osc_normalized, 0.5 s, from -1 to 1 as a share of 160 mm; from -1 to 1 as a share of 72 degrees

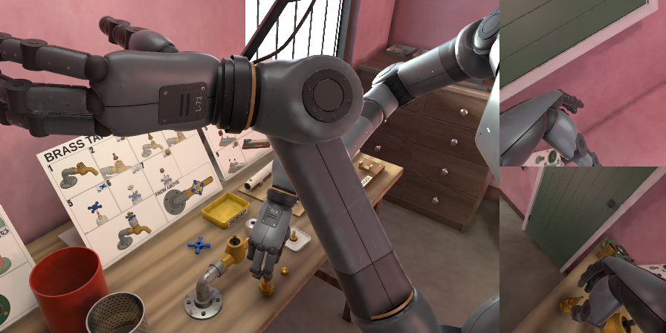R 466 -46 81, 5 0 -100, 31 95 2, 33, tips 17 22 123, 26 72 124, 6 72 124, -13 40 66. L 621 245 624, 93 -33 17, -33 -94 -2, 96, tips 17 13 122, 29 -106 123, 6 -107 125, -18 -107 121. Base. Camera 408 544 721, 14 -82 -55, -98 -17 0

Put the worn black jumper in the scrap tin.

[0.128, -0.056, 0.297, 0.050, -0.067, -0.228, 0.34, -0.001, 0.008, 0.000, 0.001, -0.001, 0.006, 0.000, -0.007, 0.000, 0.000, 0.000, 0.000, 0.000, 0.000, 0.000, 0.000, 0.000, 0.000, -1.00, 0.000, 0.000, 0.000, 0.000, 0.000, 0.000, 0.000, 0.000, 0.000, 0.000, 0.000, 0.000, 0.000, 0.000, 0.000]
